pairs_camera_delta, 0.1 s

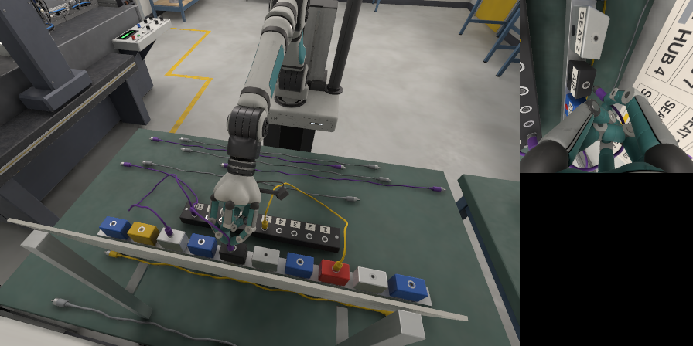R -65 146 536, -16 98 14, -72 -2 -69, 21, tips 0 23 110, 7 -2 142, -16 -18 81, -5 7 142, -23 -8 146. Base. Camera 619, 0 -66 -75

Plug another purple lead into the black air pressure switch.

position x=+2 y=-5 z=+7 rotation rx=+1.7 ry=+0.0 rz=+0.0 grip=-1 thumb thumb_x=+0 thumb_y=+5 thumb_z=-10 index index_x=-11 index_y=+8 index_z=-10 middle middle_x=+3 middle_y=+2 middle_z=+12 ring ring_x=+10 ring_y=-10 ring_z=-10
